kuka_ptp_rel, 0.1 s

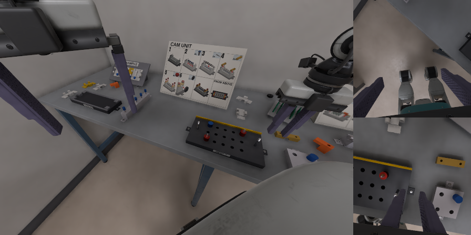R joints 44 129 -41 129 -62 80 -126, 230 -458 102, 1 1 -100, -71 -71 -1, 31. L joints 111 14 -68 90 -67 115 -94, 371 31 248, 0 0 -100, 0 -100 0, 128. Torso joints 281. Base. Head -26 43. Camera 145 -36 406, 66 -32 -68, -44 -90 0

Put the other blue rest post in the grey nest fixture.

R: PTP_REL {A1 4.60, A2 2.22, A3 -4.40, A4 -0.41, A5 -0.97, A6 1.27, A7 -3.25}
L: PTP_REL {A1 0.09, A2 -0.05, A3 0.03, A4 -0.09, A5 0.05, A6 0.06, A7 0.01}
